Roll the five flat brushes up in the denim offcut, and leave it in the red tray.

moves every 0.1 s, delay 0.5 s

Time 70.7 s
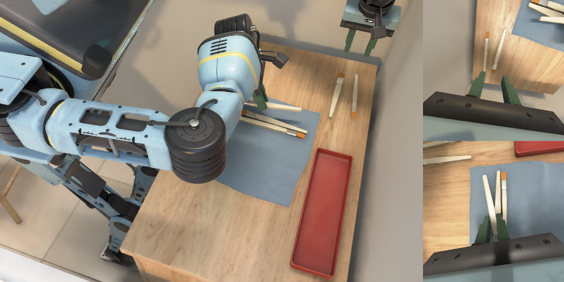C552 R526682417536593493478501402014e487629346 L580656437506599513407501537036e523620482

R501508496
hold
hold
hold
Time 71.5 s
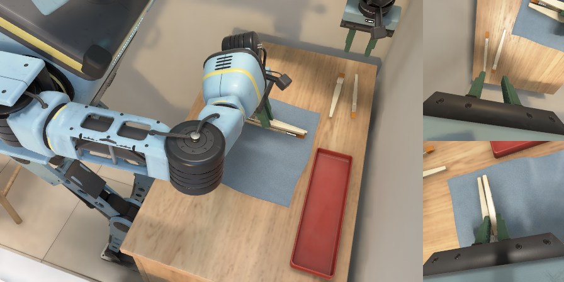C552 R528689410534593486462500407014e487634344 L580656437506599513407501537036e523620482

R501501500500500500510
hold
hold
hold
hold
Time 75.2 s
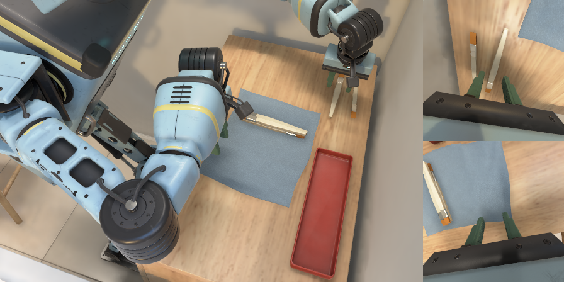C552 R498677384516598494461500408039e469629313 L577688438509598520407501538039e524635488

hold
hold
L500501500
hold
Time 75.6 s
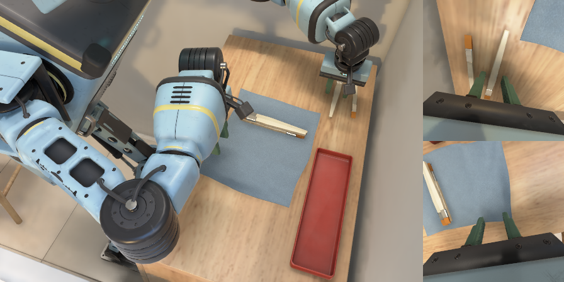C552 R498677384516598494461500408039e469629313 L576692438509598520408501538035e524638488

L501501501500499500500
L502501501
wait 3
L500500500500500500465
hold
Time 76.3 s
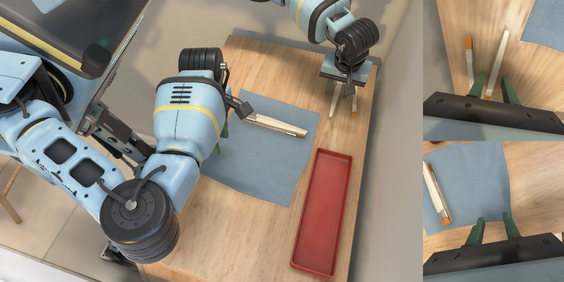C552 R498677384516598494461500408039e469629313 L577693438509598520407501538035e524638488

hold
hold
hold
hold
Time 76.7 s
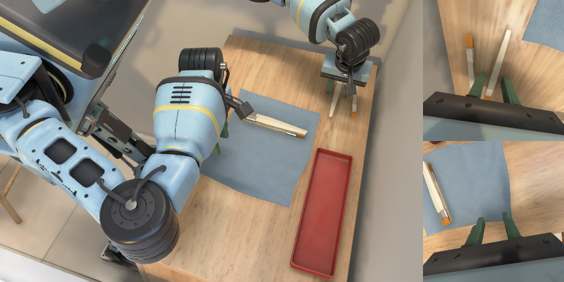C552 R498677384516598494461500408039e469629313 L577693438509598520407501538034e524638487

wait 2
L499493500
L499486500
L500479500
L499476501501499500500
L495479499501495500500
L491486497500491500500
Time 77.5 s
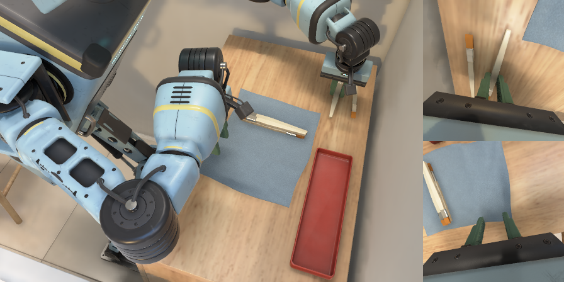C552 R498677384516598494461500408039e469629313 L577693438509598520407501537015e524638487

L488493494500487500500
L486497493500485500500
L484499491500485500500
L483500492500485500500e501497499
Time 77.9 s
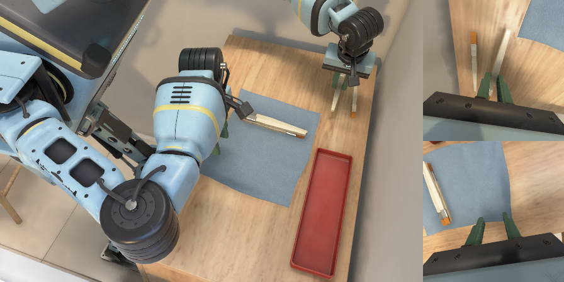C552 R498677384516598494461500408039e469629313 L577685438509598520407501537015e524634488

L483500492500484500500
L484499493500484500500e500494499
L485498492500485500500
L486501492500485500500e500495497
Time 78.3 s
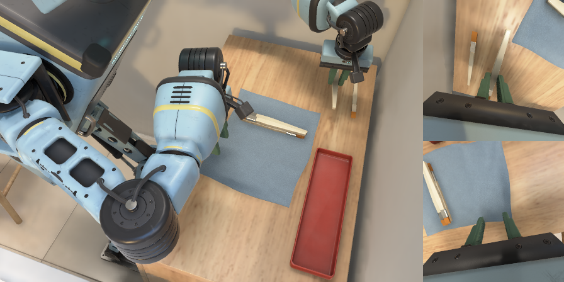C552 R498677384516598494461500408039e469629313 L572681436505598521402501520015e524632487

L486501491500484501500
L485498490500484500500e499495497
L484498490499485500500e499491499
L484500491499485500500
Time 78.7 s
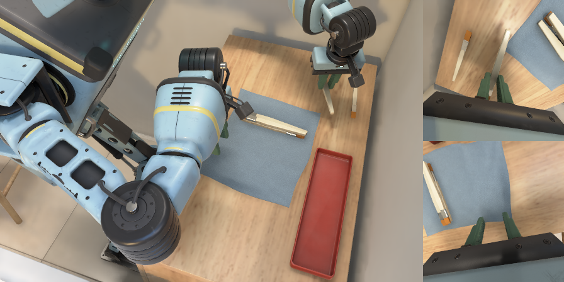C552 R498677384516598494461501408039e469629313 L565680432501598522400502496015e524631486

L485501492500484500500
L485500491500484500500
L485500491500485501500
L485500492500485501500
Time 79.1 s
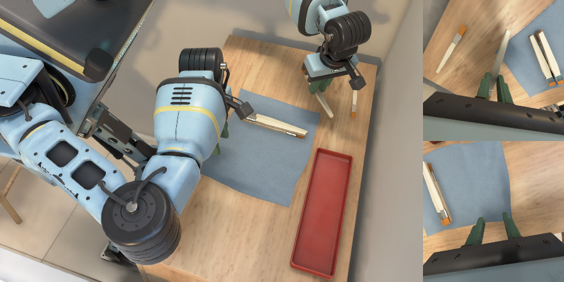C552 R498677384516598494461500408039e469629313 L559680428495597522404501473015e524629485

L484500492500485500500
L485500492500485500500
L485499493500484500500
L484499492500484500500
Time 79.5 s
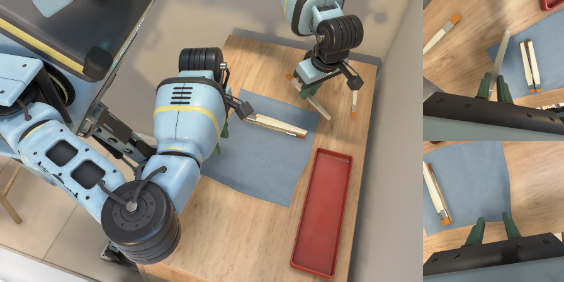C552 R498677384516598494461500408039e469629313 L552680424491598519413502451015e524628485

L484499492500485500500
L485500491500485500500
L486501492500485500500
L486503492500486500500
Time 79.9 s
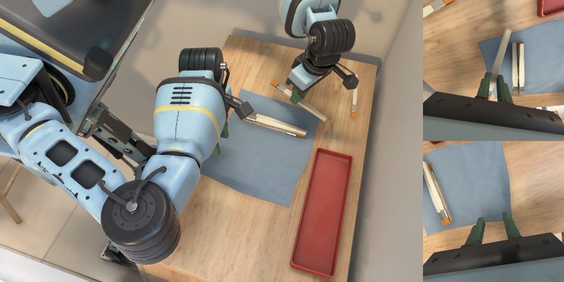C552 R498677384516598494461500408039e469629313 L545680421486598517426501432015e524629484

L486509493499490500500
L487515494500495500500
L490516496500498500500
L493513498
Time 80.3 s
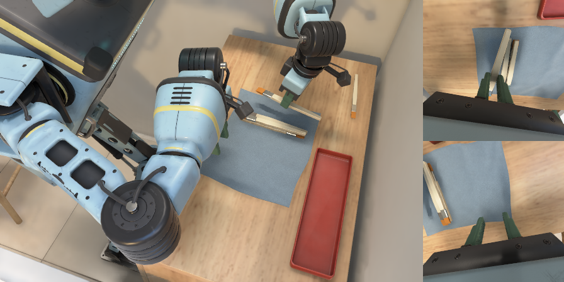C552 R498677384516598494461500408039e469629313 L539680417483598513444502417015e524629484

L496507500
hold
L500500500
hold
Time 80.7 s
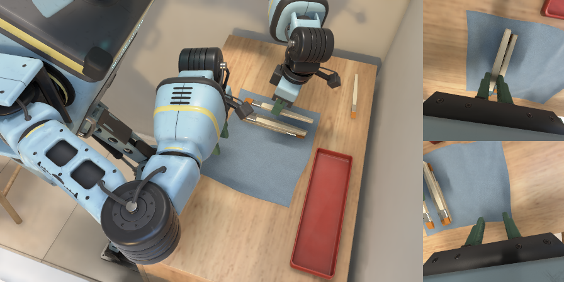C552 R498677384516598494461500408039e469629313 L533684414481598510458502409015e524631484

hold
L501502500500499500500
L502503500500499501500
L501503500
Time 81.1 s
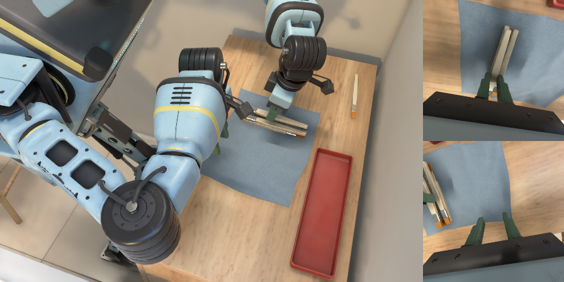C552 R498677384516598494461500408039e469629313 L531687414481598510458501409015e524633485

L500503500
hold
hold
hold
hold
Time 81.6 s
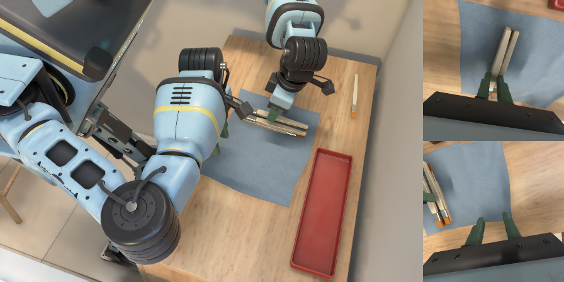C552 R498677384516598494461500408039e469629313 L531688414481598510459501409015e524634484

hold
hold
hold
hold
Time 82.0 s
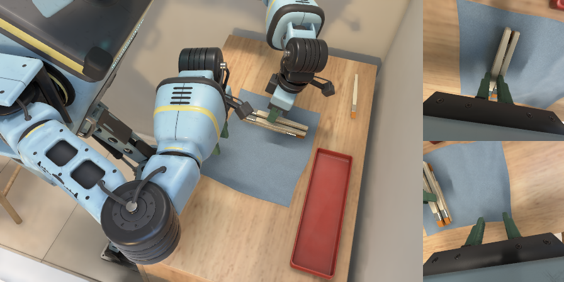C552 R498677384516598494461500408039e469629313 L531689414480598510459501409015e524634484

L500500500500500500514
L500500500500500500510
hold
hold
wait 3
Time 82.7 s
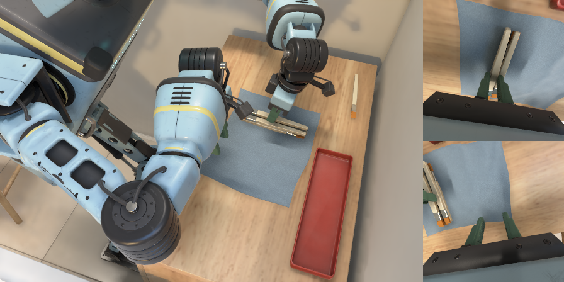C552 R498677384516598494461500408039e469629313 L531689414480598510459501409023e524634484

hold
L500495500
L501488500
L503483501500502500500
L505483502500504500500
L510488506500508499500
L515493509500512499500
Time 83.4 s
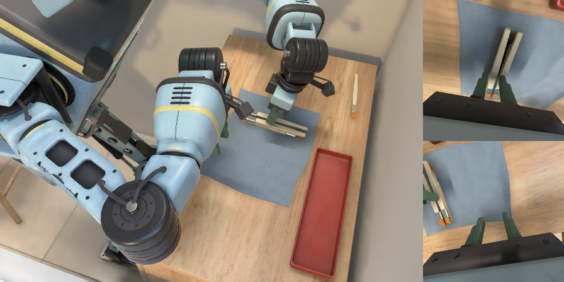C552 R498677384516598494461500408039e469629313 L531689414480598510459501409025e524634484

L518498510500514499500
L520499509500515499500
L520500507500516499500
L521500507500516499504
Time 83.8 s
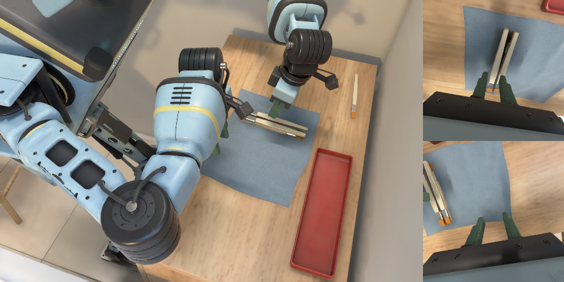C552 R498677384516598494461500408039e469629313 L532682414481598510456501410025e524631484

L521499507500515499500
L521499507500515499497
L520500507500515498500
L520500508500515498500
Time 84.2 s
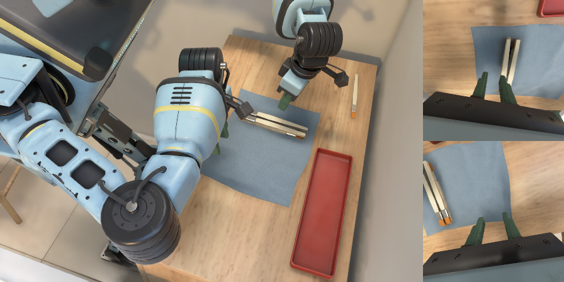C552 R498677384516598494461500408039e469629313 L540680418485598514439501421025e524630485

L520500508500515499500
L520500509500515499500
L519500508500515499500
L520500508500515498500
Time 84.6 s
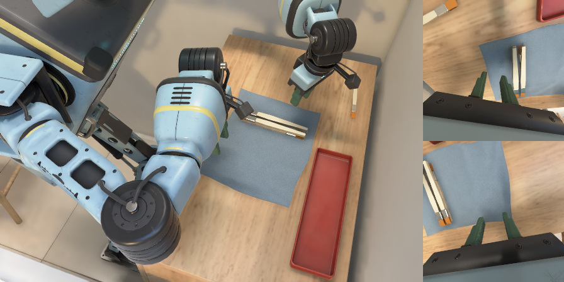C552 R498677384516598494461500408039e469629313 L549680421489598517422502437029e524629484

L520500508500516498505
L521499508500516499500
L521499508500515499500
L520499507500515499500
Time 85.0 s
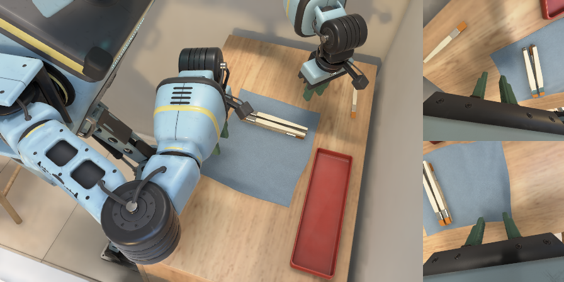C552 R498677384516598494461500408039e469629313 L557680425495598518410504456026e524628484

L520499507500515499500
L520500507500515499500
L520500507500515498500
L520500507500515498503
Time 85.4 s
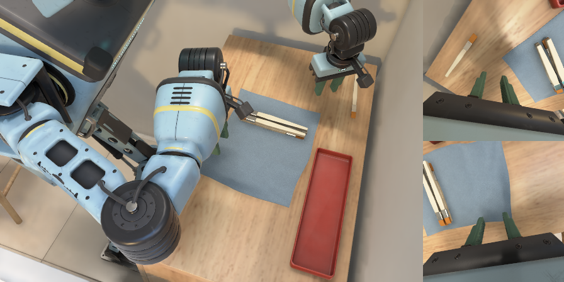C552 R498677384516598494461500408039e469629313 L566680428501598519402505479031e524628484

L520501507500515499500
L520503507500514499500
L517508507500510499496
L514513507500505499500
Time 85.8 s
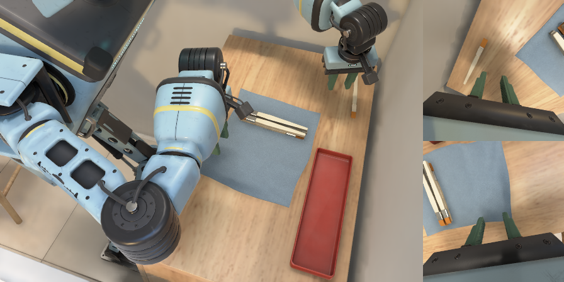C552 R498677384516598494461500408039e469629313 L575680432507598518400506501031e524628483

L512514506500502500500
L509511505500501500500
L505506502
hold
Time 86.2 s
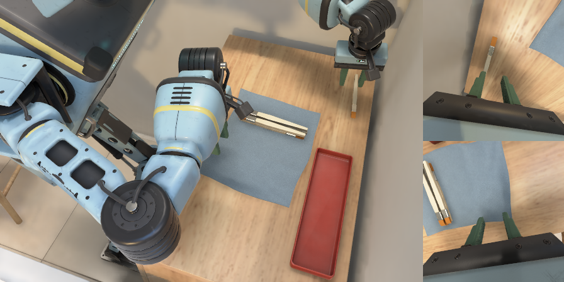C552 R498677384516598494461500408039e469629313 L583680435512598516403508524034e524628482

hold
hold
L501509500500500500503
L502517499500499501500
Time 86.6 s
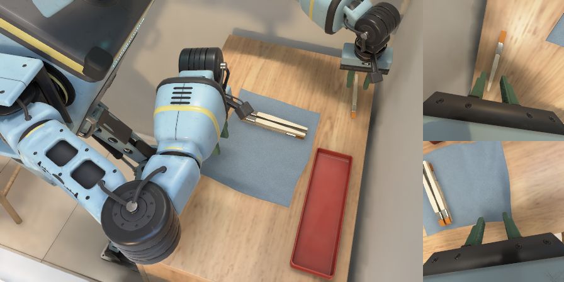C552 R498677384516598494461500408039e469629313 L588686438513598515405508529030e524631481

L502514499500499501495
hold
hold
hold
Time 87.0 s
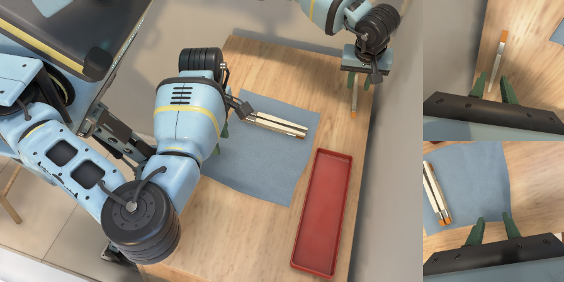C552 R498677384516598494461500408039e469629313 L589686438514598515405509529031e524631480

hold
hold
hold
L499501499500501500500
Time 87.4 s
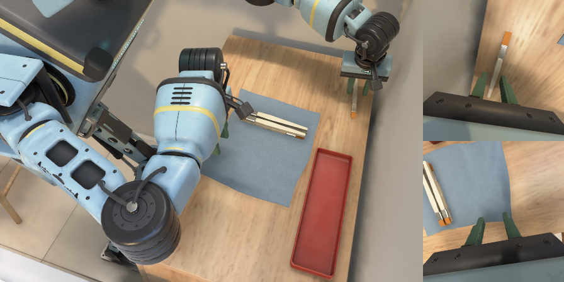C552 R498677384516598494461500408039e469629313 L590691437512598515404508528028e524634478

hold
L500502500
L501502500
L500503500
L499503500
hold
L500501500
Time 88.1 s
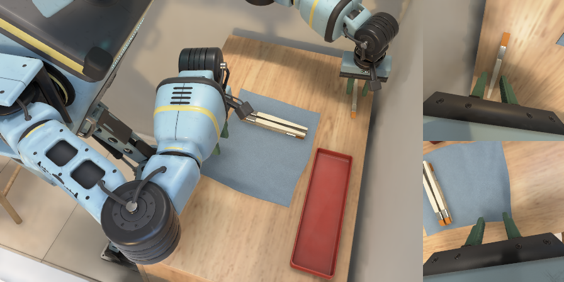C552 R498677384516598494461500408039e469629313 L589691437513598515405508529028e524634479

L500502500
L500502499
L500502499
L500502500
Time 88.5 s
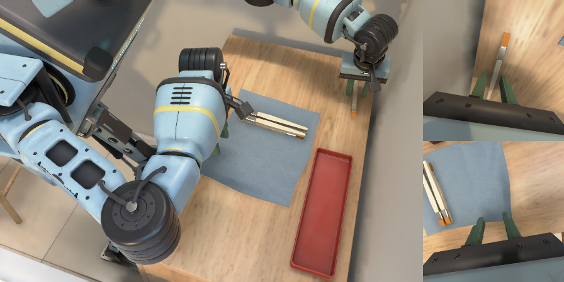C552 R498677384516598494461500408039e469629313 L589692437513598515405508529028e524635479

L500503500
L500500500
hold
hold
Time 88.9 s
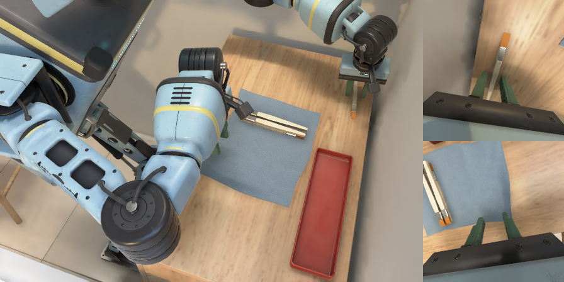C552 R498677384516598494461500408039e469629313 L589693437513598515405508529028e524635478

hold
hold
hold
L500500500500500500471
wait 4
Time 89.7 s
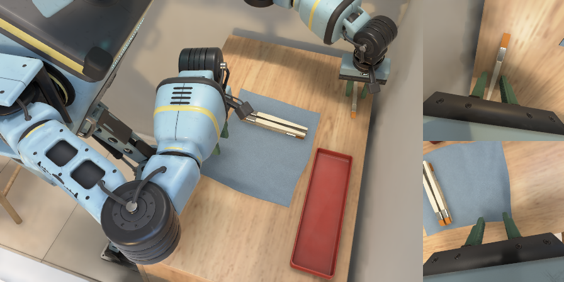C552 R498677384516598494461500408039e469629313 L589693437513598515405508529028e524635478

hold
hold
hold
L499494500
